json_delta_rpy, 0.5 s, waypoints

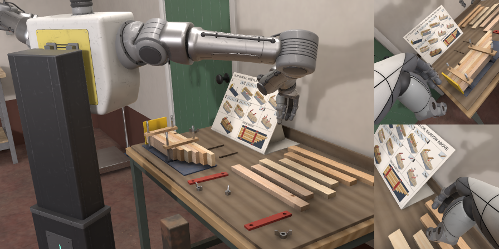R 592 -405 202, -2 17 -98, 100 2 -2, 40, tips 14 23 134, 25 79 135, 6 79 135, -11 79 132. L 523 337 314, -8 -7 -99, -65 76 0, 39, tips 14 -23 134, 24 -78 136, 7 -79 136, -11 -79 131. Base. Camera -906 -996 716, 79 54 -31, 54 -84 -8

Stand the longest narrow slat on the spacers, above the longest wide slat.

{"right": {"position": {"x": 40.4, "y": -169.2, "z": -101.2}, "rotation": {"roll": -3.4, "pitch": 0.1, "yaw": -25.6}, "grip": 0.39, "thumb": {"thumb_x": -0.3, "thumb_y": 0.1, "thumb_z": 0.3}, "index": {"index_x": 0.1, "index_y": 0.3, "index_z": 0.1}, "middle": {"middle_x": -0.2, "middle_y": 0.4, "middle_z": 0.0}, "ring": {"ring_x": 0.0, "ring_y": -0.1, "ring_z": 0.0}}, "left": {"position": {"x": 0.1, "y": -0.4, "z": 0.1}, "thumb": {"thumb_x": 0.3, "thumb_y": 0.2, "thumb_z": 0.0}, "ring": {"ring_x": 0.0, "ring_y": 0.1, "ring_z": 0.0}}}
